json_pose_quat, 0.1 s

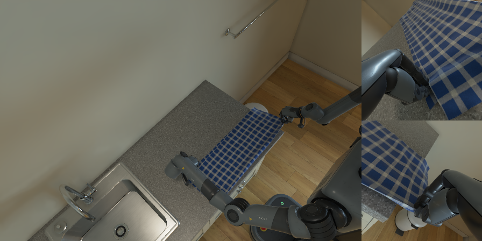R 436 -290 945, -1 1 -100, 100 0 -1, 0, tips 16 38 123, 24 49 125, 6 51 124, -13 48 121. L 632 283 932, 0 -1 -100, 1 100 -1, 0, tips 16 -38 124, 24 -52 125, 6 -51 126, -13 -47 121. Camera 250 567 2276, 42 -30 -86, -71 -70 -11
{"right": {"position": [0.436, -0.290, 0.945], "rotation": [0.005, -0.708, -0.706, 0.000], "gripper": 0.000, "thumb": [0.016, 0.038, 0.123], "index": [0.024, 0.049, 0.125], "middle": [0.006, 0.051, 0.124], "ring": [-0.013, 0.048, 0.121]}, "left": {"position": [0.632, 0.283, 0.932], "rotation": [0.002, 0.003, 1.000, -0.004], "gripper": 0.000, "thumb": [0.016, -0.038, 0.124], "index": [0.024, -0.052, 0.125], "middle": [0.006, -0.051, 0.126], "ring": [-0.013, -0.047, 0.121]}}

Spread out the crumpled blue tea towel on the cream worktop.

{"right": {"position": [0.436, -0.289, 0.953], "rotation": [0.004, -0.708, -0.706, 0.000], "gripper": 0.011, "thumb": [0.017, 0.028, 0.123], "index": [0.026, 0.066, 0.126], "middle": [0.006, 0.069, 0.125], "ring": [-0.015, 0.069, 0.122]}, "left": {"position": [0.629, 0.285, 0.967], "rotation": [0.017, -0.058, 0.998, -0.009], "thumb": [0.021, -0.072, 0.106], "index": [0.022, -0.033, 0.115], "middle": [0.006, -0.038, 0.119], "ring": [-0.012, -0.048, 0.121]}}
